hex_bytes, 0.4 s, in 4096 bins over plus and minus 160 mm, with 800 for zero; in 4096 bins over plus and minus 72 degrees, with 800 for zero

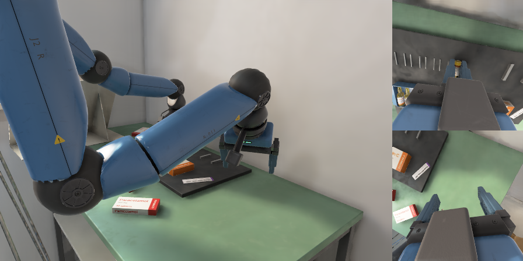R 127 260 636, 14 84 52, 96 0 -27, 94. L -44 373 1116, 15 98 12, 62 0 -78, 15. Base. Camera 405, 1 28 96, 100 -2 0

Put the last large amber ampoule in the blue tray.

8008008008008008000007DF7D569C8097FB7B2DBC800800800
